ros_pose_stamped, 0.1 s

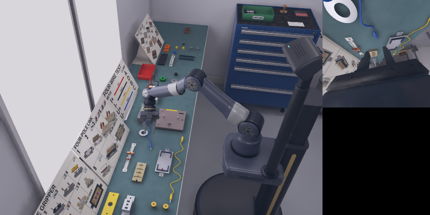R 608 -25 90, -13 66 -74, -97 -22 -3, 39. Base. Camera 306 1166 1335, 14 -74 -65, -98 -19 0
pose: {position: {x: 0.6084, y: -0.0255, z: 0.0903}, orientation: {x: -0.732, y: 0.577, z: 0.273, w: 0.236}}
gripper: {position: 0.0391}
base: {forward: 0.0000, left: 0.0000, turn_left: 0.000}

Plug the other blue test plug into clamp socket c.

pose: {position: {x: 0.6077, y: -0.0104, z: 0.0792}, orientation: {x: -0.712, y: 0.589, z: 0.294, w: 0.245}}
base: {forward: 0.0000, left: 0.0001, turn_left: 0.000}
